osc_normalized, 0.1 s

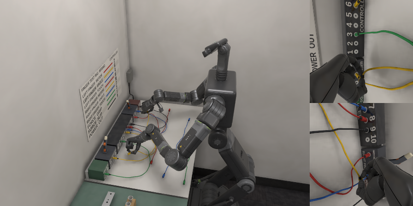R 504 -251 60, 8 -56 -83, 87 44 -21, 0, tips 17 39 106, 18 60 108, 6 45 62, -10 43 56, -22 42 51. L 503 226 55, 29 60 -74, -87 49 6, 1, tips 17 -35 106, 21 -57 109, 7 -45 62, -10 -44 55, -22 -42 50. Base. Camera 14 1551 1296, 20 -83 -53, -97 -23 -1

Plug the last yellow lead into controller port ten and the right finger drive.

[0.009, -0.016, 0.002, 0.030, 0.043, 0.090, 1.00, 0.000, 0.000, 0.000, 0.000, 0.000, 0.000, 0.000, 0.000, 0.000, 0.000, 0.000, 0.000, 0.000, 0.000, 0.000, 0.014, -0.123, 0.001, 0.012, 0.010, -0.089, 1.00, 0.000, 0.000, 0.000, 0.000, 0.000, 0.000, 0.000, 0.000, 0.000, 0.000, 0.000, 0.000, 0.000, 0.000, 0.000, 0.000, 0.000, 0.000]
